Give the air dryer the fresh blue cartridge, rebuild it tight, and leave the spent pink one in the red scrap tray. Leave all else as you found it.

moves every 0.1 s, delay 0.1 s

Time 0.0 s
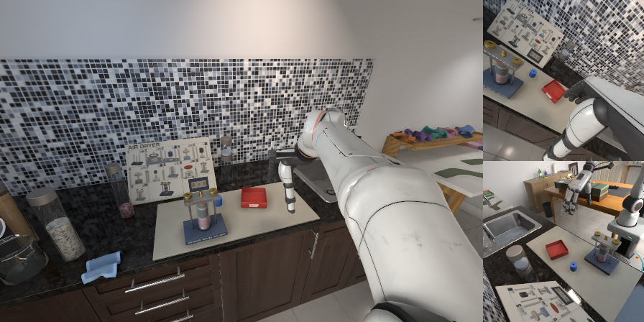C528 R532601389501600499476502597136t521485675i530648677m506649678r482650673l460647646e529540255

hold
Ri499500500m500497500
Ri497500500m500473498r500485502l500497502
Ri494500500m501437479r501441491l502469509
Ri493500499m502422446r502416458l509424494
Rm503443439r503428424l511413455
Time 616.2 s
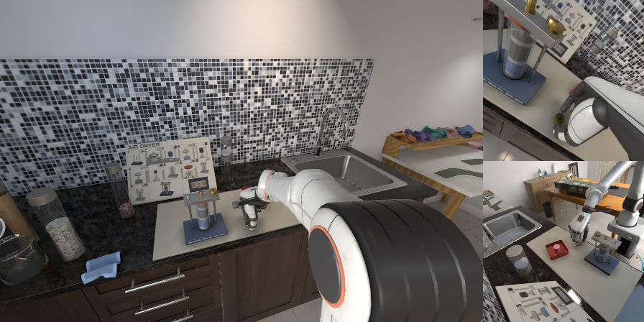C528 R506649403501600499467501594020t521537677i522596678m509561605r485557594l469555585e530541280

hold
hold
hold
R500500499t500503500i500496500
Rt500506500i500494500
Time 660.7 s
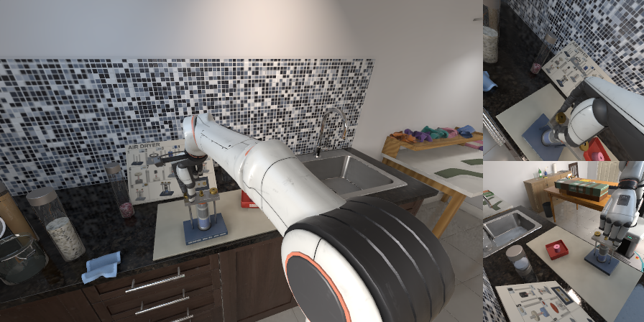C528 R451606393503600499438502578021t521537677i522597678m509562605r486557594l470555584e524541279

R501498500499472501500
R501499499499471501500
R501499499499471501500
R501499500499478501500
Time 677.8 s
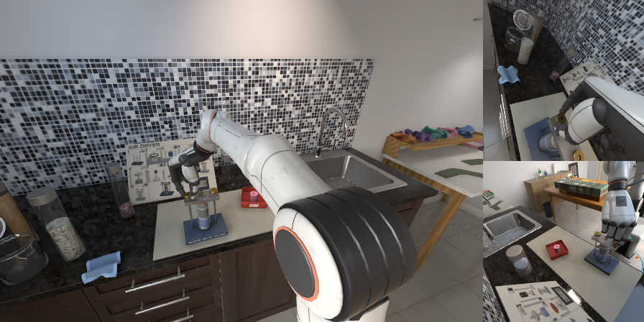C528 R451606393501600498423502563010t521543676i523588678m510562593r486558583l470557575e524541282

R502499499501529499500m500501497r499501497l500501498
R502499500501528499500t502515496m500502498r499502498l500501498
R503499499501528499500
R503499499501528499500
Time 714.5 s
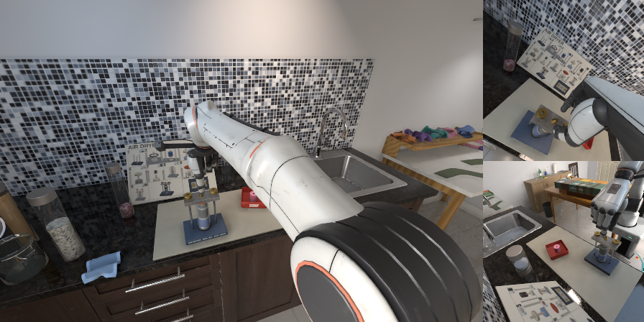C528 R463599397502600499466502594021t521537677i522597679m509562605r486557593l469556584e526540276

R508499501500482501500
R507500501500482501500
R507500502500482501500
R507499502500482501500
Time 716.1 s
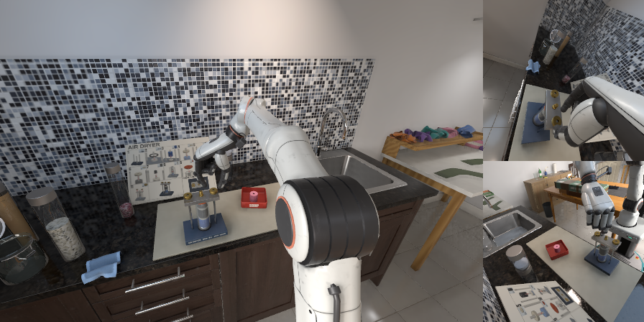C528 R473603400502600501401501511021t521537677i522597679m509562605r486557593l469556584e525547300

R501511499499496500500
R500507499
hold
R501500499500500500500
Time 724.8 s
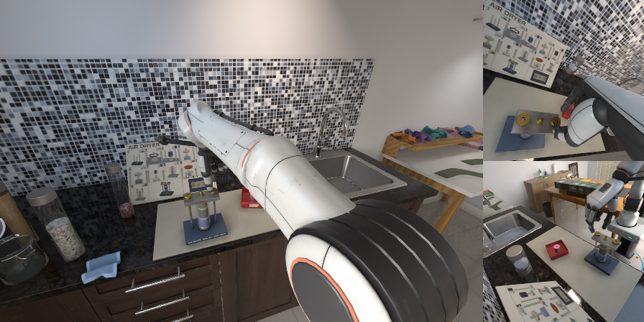C528 R472600401501600499508501600022t522536677i522597678m509562605r486557594l470556585e525540277

R490498495500485501500
R490498495500484501500
R490498495500484501500
R490498495500484501500
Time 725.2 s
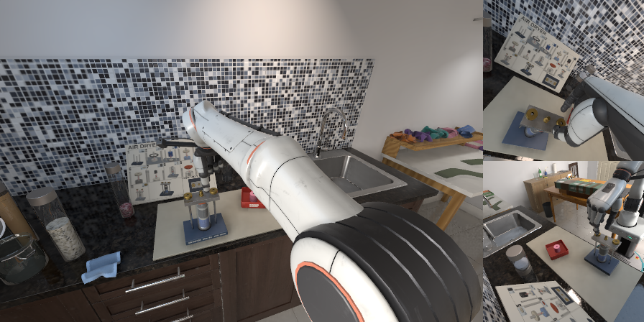C528 R468599400501600499486501599022t522536677i522597678m509562605r486557594l470556585e526540275

R489499495499484501500
R489499496499484501500
R489499496500484501500
R489499495500484501500
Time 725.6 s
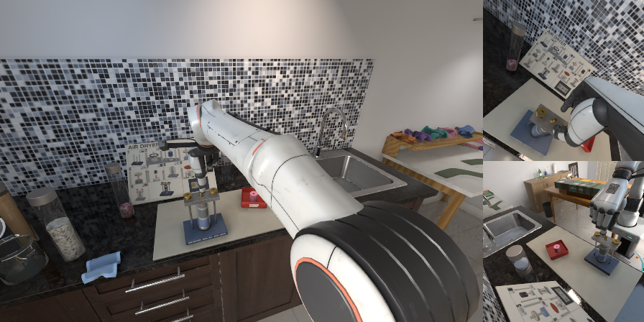C528 R462599398502600498459502591022t522536677i522597678m509562605r486557594l470556585e525540277

R489500495500484501500
R489500495500484501500
R489500495500484501500
R489500496499485501500
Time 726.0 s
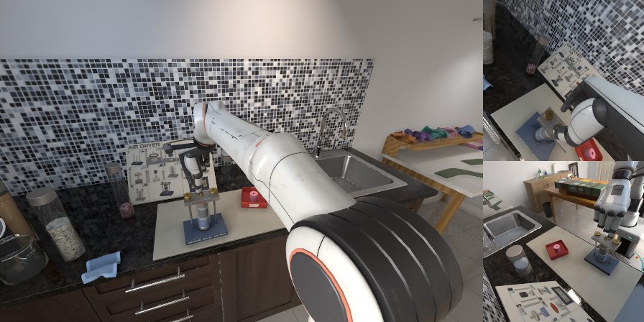C528 R456599395502600499437502578022t522536677i522597678m509562605r486557594l470556585e525541279

R489501496499485501500
R490505496500486501500
R493511496500488501500
R497514497499493501500
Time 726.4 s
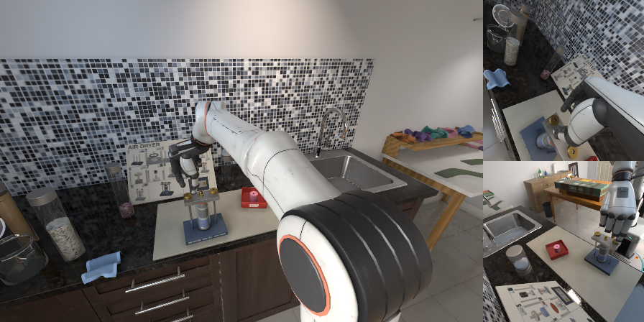C528 R452600394502600500423502564022t522536677i522597678m509562605r486557594l470556585e523541282

R500513499499497501500
R501509499
R502505499500499500500
R501502499
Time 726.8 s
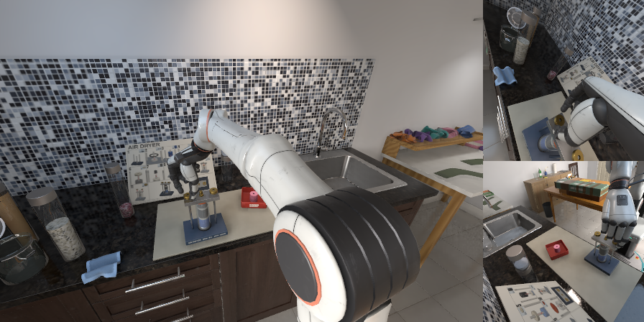C528 R450606393502600499419502558022t522536677i522597678m509562605r486557594l470556585e523542284

hold
R501499499
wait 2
R503499499
R504499498
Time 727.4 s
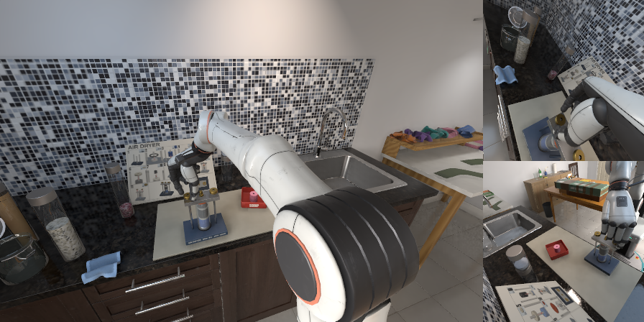C528 R451606393502600499418502557022t522536677i522597678m509562605r486557594l470556585e523542284

hold
hold
R501499500
hold
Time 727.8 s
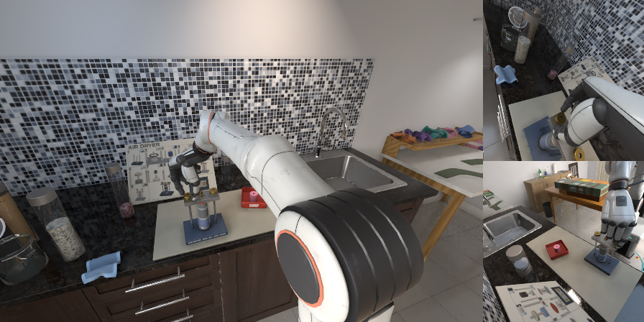C528 R451606393502600499418502557022t522536677i522597678m509562605r486557594l470556585e523542284

hold
hold
Rt500505500i500495500
hold
R501500499t500505500i500495500
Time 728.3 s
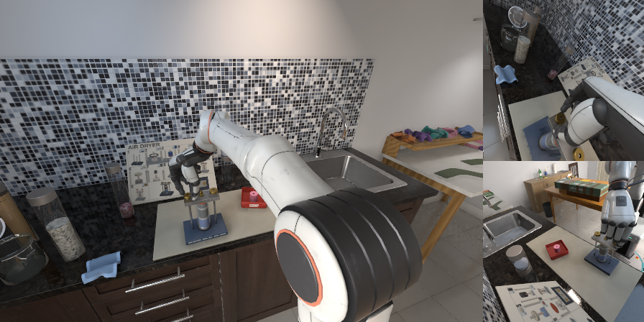C528 R451606393502600499418502557018t522538677i522595678m509562605r486557594l470556585e523542284

Rt500505500i500494500
Ri500494500
Rt499504500i499499500
Rt500508498i501491497m500500499r500500499l501500499
R502499500t501517495i503482494m500500495r500500496l501500496
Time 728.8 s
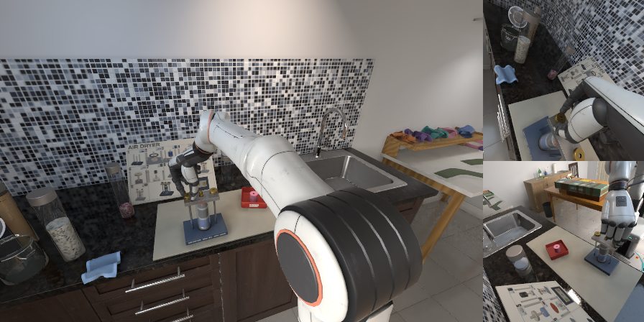C528 R451607393502600499418502557012t521543677i522590679m509562605r486557594l470556584e523542284

R502499500500501500500t502524492i504474491
R501498499500502500500m500500495r500500496l501501496
R501498499500505500500t501524492i504474491m500500496r500500496l501501496
R501498499500508500500m500500496r500500496
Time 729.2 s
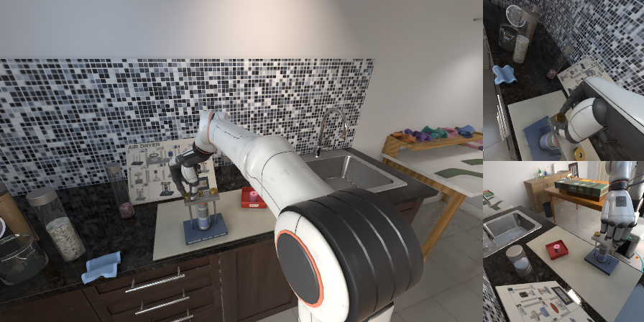C528 R451607393502600498421502561010t522544677i522589678m509562599r486557589l470556579e523542283

R501498499501510500500m500500496r500501496l500501497
R502498499501512500500m500500496r500501496l500501497
R502498499501513500500m500500496r499501496l500501497
R502498499500513500500m500500496r499501496l500501497
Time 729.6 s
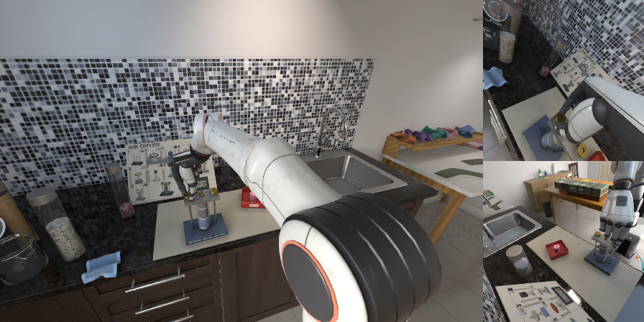C528 R451607393501600499433502574007t519546676i523587677m509562594r486558583l470558575e524541280

R502498500500514500500t505523493m500500496l500501497
R502498500501514500500m500501496r500502498
R502498499501514499500
R502499499500514499500r500502498l499501499
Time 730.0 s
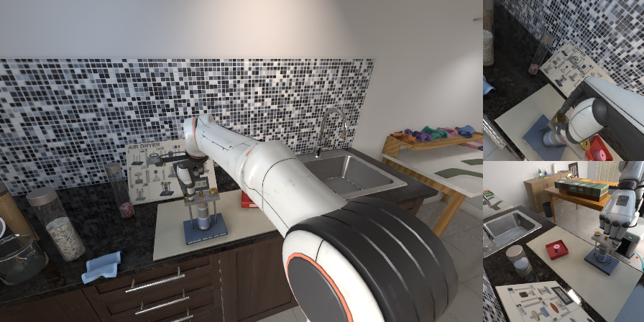C528 R451607394500600499447501585007t517546676i523586677m509563590r486560581l470559573e524541278

R502499499500514499500
R503498499500514499500t510523493m500501500
R502498499500514500500
R502499499500514500500
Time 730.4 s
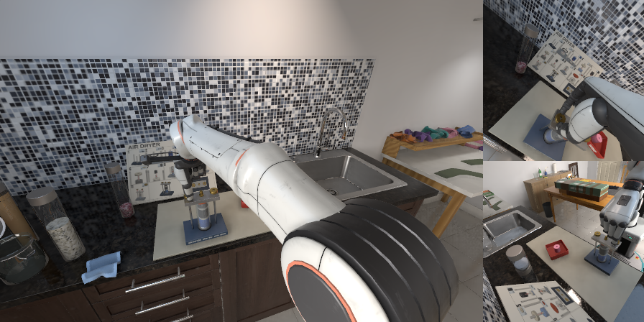C527 R451602393500600498469502595008t517546676i523586677m509564589r486561579l469560572e524535276

R502499499500514499500
R502499499500514499500t510523492
R502499499500514499500
R502499499500512499500
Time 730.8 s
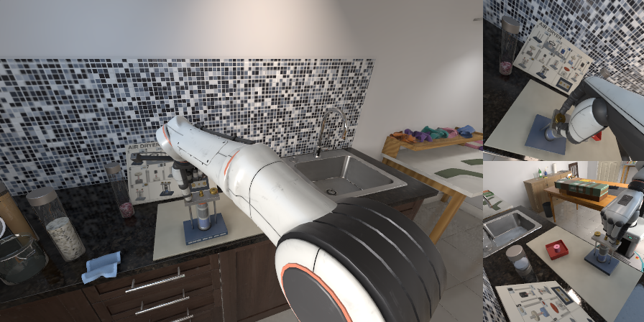C527 R451602393500600498489502599008t517546676i523586677m509564589r486561579l469560572e522536277

R502499499500509499500t511524492i503478492
R502498499500506500500
R502498499500504500500
hold
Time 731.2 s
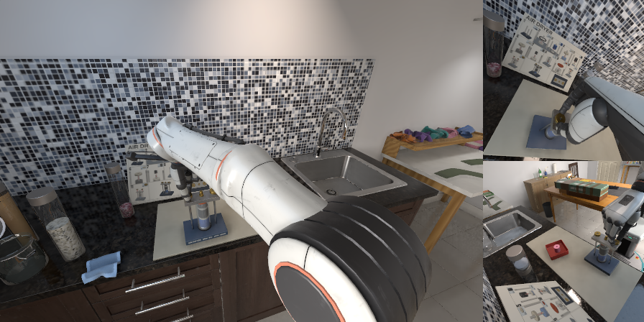C527 R452602393500600499499501600008t517546676i524586677m509564589r486561579l469560572e521536277

hold
Rt509518495i501483495
Rt503506499i500494499
Rt500499500i500501500
Rt500499500
Rt500498500i500502500
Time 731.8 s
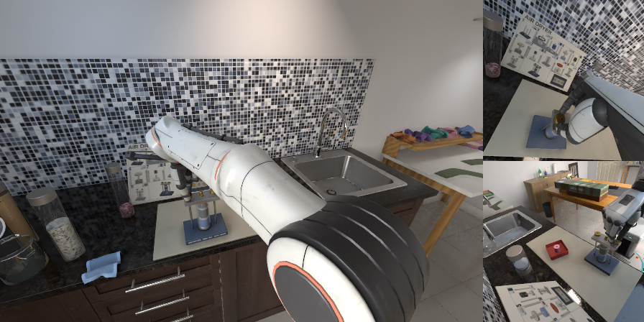C528 R452606394500600499499501600011t516544676i523588678m509564589r486561579l469560572e521541278

Rt501498500i500502500
Rt502494500i500505500m500499502r500499502l500499502
Rt503494500i499507499m500499508
Rt503495500i498505500m500499508r500497509l500499506
Rm500500509r500498506l501497509
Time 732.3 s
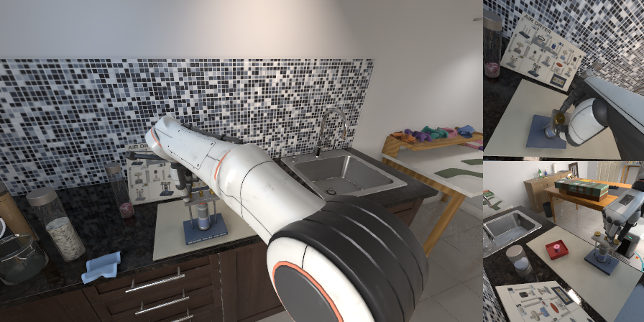C528 R452606394500600499500501600018t518539676i523593678m509563592r486560581l469559573e521541278

Rt502499501m500501505r500496506
Rm500500503r500499507l501499506
Rm500500503r500500503
R501498499r500500503l501500502
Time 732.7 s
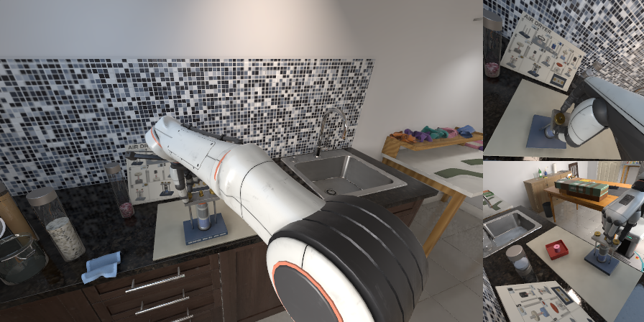C528 R452606394500600498500502600022t521536677i522596678m509563600r486556591l470556583e521541279

R501495499m500500503r500500502
R501491499m500500502
R501488499m500500502
R501487499m499499502
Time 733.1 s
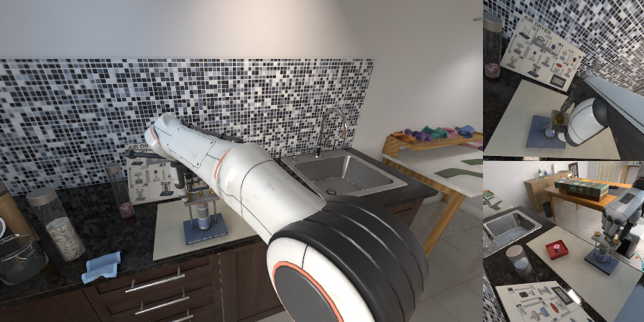C528 R452605394500600499500501600022t521536677i522596678m509563603r486557593l470556584e521541278

R501489499
R501492499
R501495500
hold
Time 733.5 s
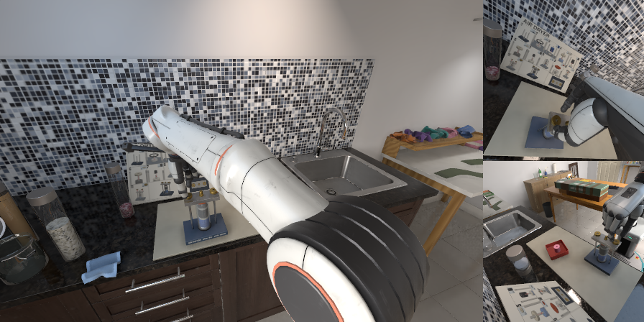C528 R452600394500600499500501600021t521536677i522596678m508562605r486557593l470556584e521541278

R502499499
hold
hold
R502499500499499500500
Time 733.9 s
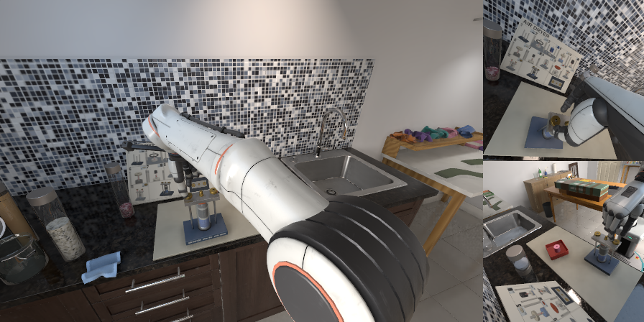C528 R452600394500600499500501600021t521536677i522596678m508562605r486557593l470556584e521541278

R504499501500497500500
R507498502500494500500
R509498502500491500500
R512498503500487500500
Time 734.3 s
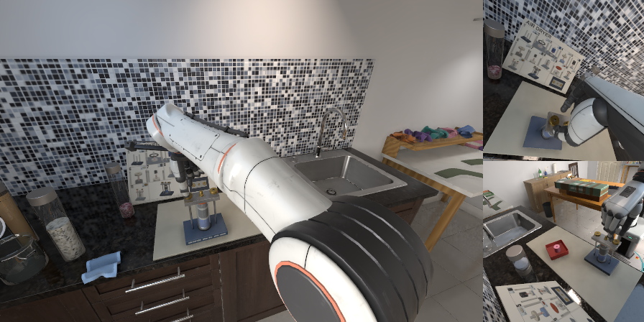C528 R454600395501600498493502600021t521536677i522596678m508562605r486557593l470556584e522541278

R515497503500484501500
R516496504500483501500
R516497504500484501500
R516498505500484501500
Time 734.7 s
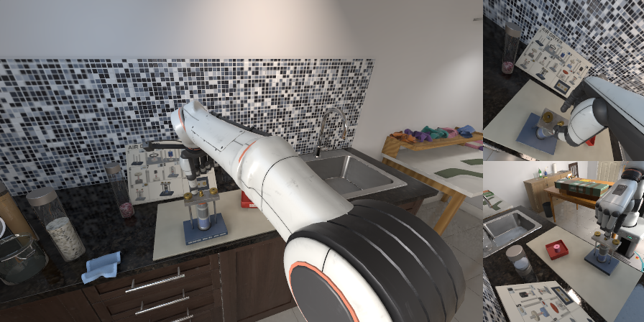C528 R459599396501600498469503595021t521536677i522596678m508562605r486557593l470556584e525540276

R517498505500484501500
R517499505500483500500
R517499504500483500500
R517500505500484501500
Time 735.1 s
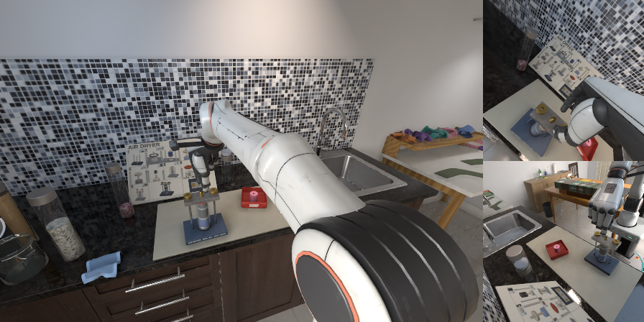C528 R466599399502600498446503584021t521536677i522596678m508562605r486557593l470556584e526540278

R516501505500484501500
R515506504500485500500
R512510503500488500500
R507514501500492500500
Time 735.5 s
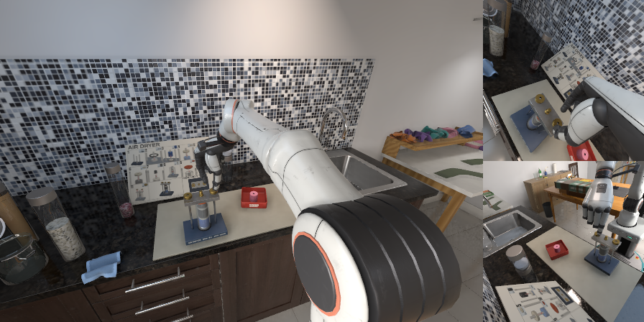C528 R472600401502600499427502569021t521536677i522596678m508562605r486557593l470556584e527541282

R502514500
R501510499500499500500
R501505499
hold
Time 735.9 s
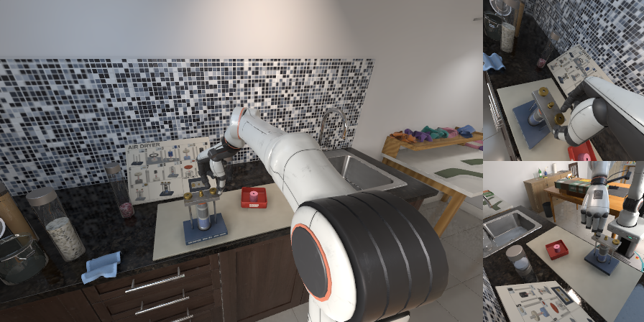C528 R473606401502600499424502565021t521536677i522596678m508562605r486557593l470556584e527541283

hold
hold
Rt500507500i499495500
hold
Ri500495500
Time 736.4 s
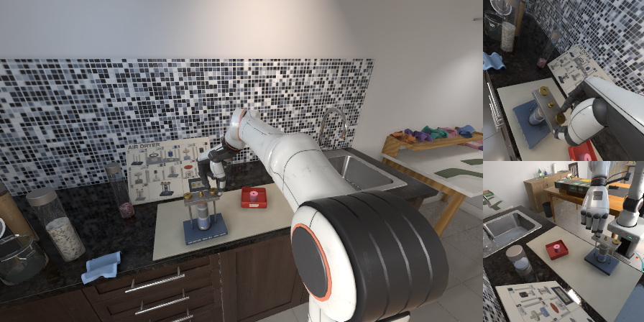C528 R473606401502600499424502565017t521539677i521594678m508562605r486557593l470556584e527541283

Rt500505500i500494500
Rt500505500i501494500
Rt500504499i500495499
Rt501513496i502487496m500500497r500501497l500500498
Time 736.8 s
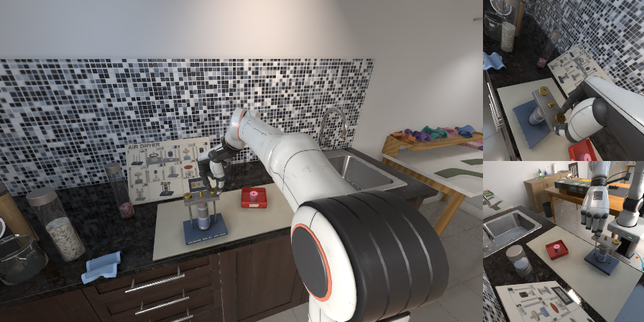C528 R473606401502600499424502565011t521543677i522591679m508562605r486557593l470556584e527541283

Rt502522492i503478492m501500495r500500496l500500496
Rt503525491i504476491r500500496l501500496
Rt503526491i504475491m500500495r500500496l501501496
Rt503526492m500500496r500501496l501501497
R501499499500502500500m500500496r500501496l500501497
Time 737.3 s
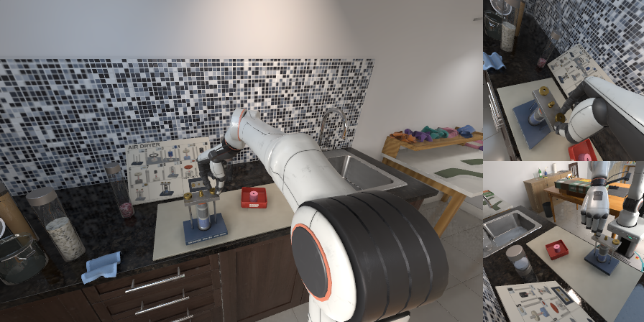C528 R473606401502600499424502565009t521545676i522589678m509562600r486557589l470556580e527541283

R501499499500504500500m500500496r500501496l500501497
R501499499500507500500m500500496r500501496l500501497
R501499499500510500500m500500496r500501496l500501497
R501499499500512500500m500500496l500501497
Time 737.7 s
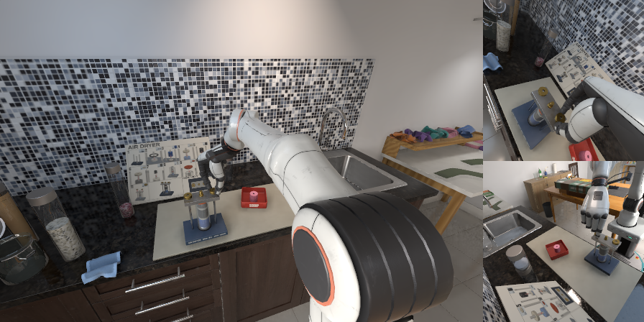C528 R473606401502600499429502571009t520545676i522589678m509562594r486558583l470558575e527541281

R501499499500513500500m500501496r499501497
R502499499501513500500
R502499499501513500500t508526492m500502498r499502499l500501499
R502499500501513500500
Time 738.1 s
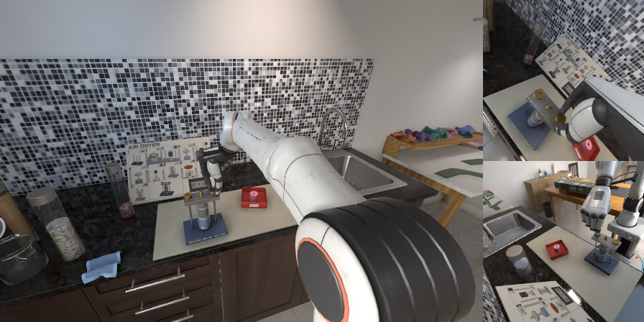C528 R473606401501600498442502581009t516545676i523589678m510563590r486559580l469559573e527540278

R502499500500513500500t510526492r500502499
R502499499500513499500
R502499500501513499500
R502499500501513499500
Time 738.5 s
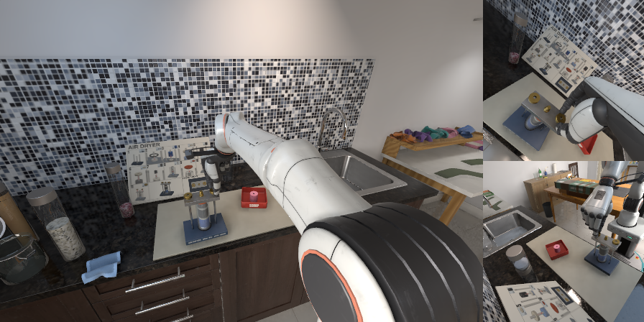C528 R473606401501600498461502592010t517545676i523589678m510564589r486561579l469560572e527540275

R501499499500511500500
R499499498500508500500
R499499498500505500500t510526491i503477492
R499499498500504500500
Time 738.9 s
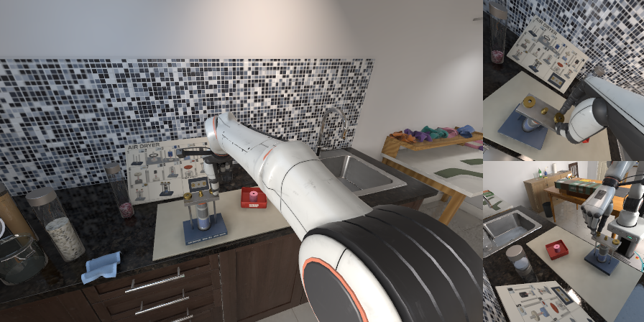C528 R473606401500600498475502597010t518545676i522589678m510564589r486561579l469560572e527540275

R500499499500505500500
R500499499500505500500
R499500499500505500500
R499500499500508500500t512526492
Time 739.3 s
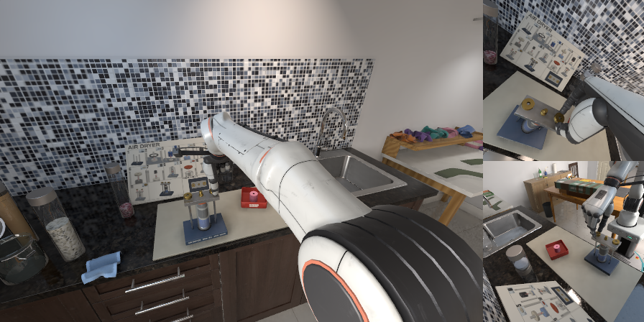C528 R474606402500600498480502598010t518545676i522589678m510564589r486561579l469560572e527540275

R500500499500508500500
R500500499500506500500
hold
hold
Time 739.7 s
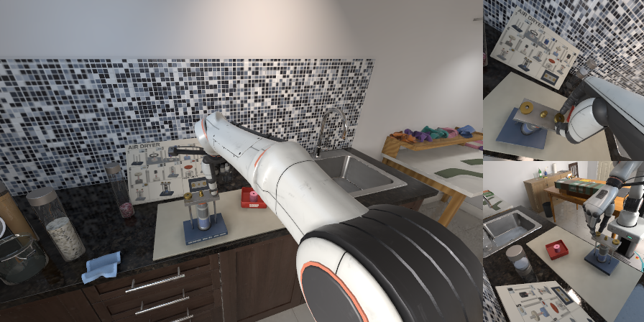C528 R473606402500600499490501599010t519545676i522588678m510564589r486561579l469560572e527540275

R500501499499501499500t508520495i503482495
R500502499t502507499i501494499
Rt498498500i500501500
Rt496489502i499509502
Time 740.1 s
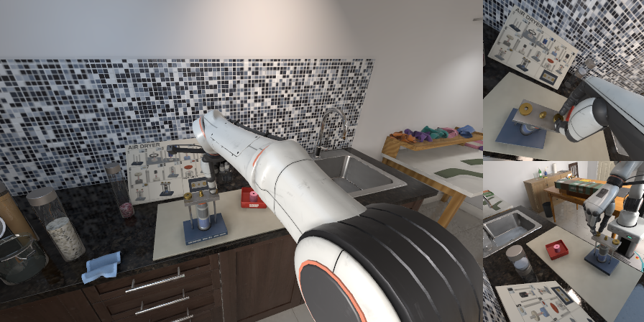C528 R473604402501600499491501600000t524554675i523581676m510564589r486561579l469560572e526540275

Rt496489502i499510502
Rt497489502i499510502
Rt497483502i499508500m500499502r500499502l500499502
Rt498474502i499511500m499501505r500496504l499500504
